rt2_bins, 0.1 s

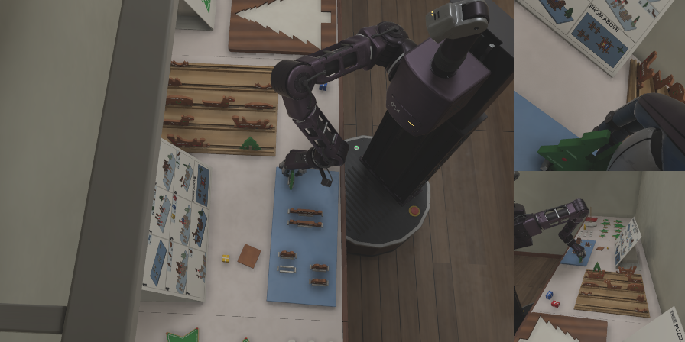R 415 -103 62, 5 -3 -100, 68 -73 5, 17, tips 12 24 105, 20 53 105, 5 54 105, -8 35 49, -18 33 45. Base. Camera 843 269 1485, -23 -29 -93, -80 60 0

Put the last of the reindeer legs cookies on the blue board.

0 128 128 129 128 128 128 193 128 128 128 128 128 128 128 128 128 128 128 129 128 128 128 128 128 128
